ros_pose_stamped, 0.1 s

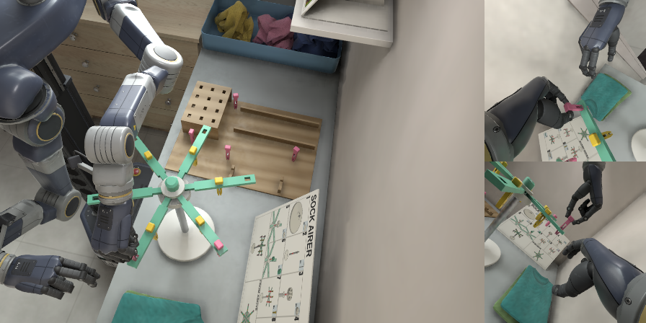R 255 -477 1052, 59 -2 -81, 79 21 57, 70, tips 15 4 125, 24 89 126, 6 89 125, -10 40 66, -21 39 60. L 365 -406 1150, 32 -4 -95, 13 99 0, 7, tips 16 -31 124, 15 -61 125, 7 -45 64, -10 -42 58, -21 -41 52. Base. Camera 623 -575 1893, -10 50 -86, 97 25 3
right_pose: {position: {x: 0.2546, y: -0.4766, z: 1.0521}, orientation: {x: 0.601, y: 0.738, z: 0.185, w: 0.246}}
right_gripper: {position: 0.0703}
right_thumb: {thumb_x: 0.0149, thumb_y: 0.0039, thumb_z: 0.1246}
right_index: {index_x: 0.0238, index_y: 0.0892, index_z: 0.1255}
right_middle: {middle_x: 0.0063, middle_y: 0.0891, middle_z: 0.1254}
right_ring: {ring_x: -0.0098, ring_y: 0.0404, ring_z: 0.0663}
right_little: {little_x: -0.0209, little_y: 0.0387, little_z: 0.0599}
left_pose: {position: {x: 0.3652, y: -0.4058, z: 1.1502}, orientation: {x: 0.065, y: 0.984, z: -0.012, w: 0.164}}
left_gripper: {position: 0.0071}
left_thumb: {thumb_x: 0.0157, thumb_y: -0.0310, thumb_z: 0.1241}
left_index: {index_x: 0.0154, index_y: -0.0615, index_z: 0.1253}
left_middle: {middle_x: 0.0067, middle_y: -0.0448, middle_z: 0.0641}
left_ring: {ring_x: -0.0104, ring_y: -0.0419, ring_z: 0.0576}
left_little: {little_x: -0.0215, little_y: -0.0412, little_z: 0.0518}
base: {forward: 0.0000, left: 0.0000, turn_left: 0.000}

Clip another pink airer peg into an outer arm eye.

right_pose: {position: {x: 0.2545, y: -0.4767, z: 1.0521}, orientation: {x: 0.601, y: 0.738, z: 0.185, w: 0.246}}
right_gripper: {position: 0.0707}
right_index: {index_x: 0.0239, index_y: 0.0893, index_z: 0.1255}
right_middle: {middle_x: 0.0063, middle_y: 0.0892, middle_z: 0.1255}
right_ring: {ring_x: -0.0098, ring_y: 0.0405, ring_z: 0.0663}
right_little: {little_x: -0.0208, little_y: 0.0387, little_z: 0.0599}
left_pose: {position: {x: 0.3651, y: -0.4060, z: 1.1446}, orientation: {x: 0.065, y: 0.984, z: -0.012, w: 0.164}}
left_gripper: {position: 0.0000}
left_thumb: {thumb_x: 0.0159, thumb_y: -0.0380, thumb_z: 0.1222}
left_index: {index_x: 0.0170, index_y: -0.0546, index_z: 0.1234}
left_ring: {ring_x: -0.0105, ring_y: -0.0419, ring_z: 0.0576}
left_little: {little_x: -0.0212, little_y: -0.0411, little_z: 0.0522}
base: {forward: -0.0001, left: 0.0000, turn_left: 0.000}
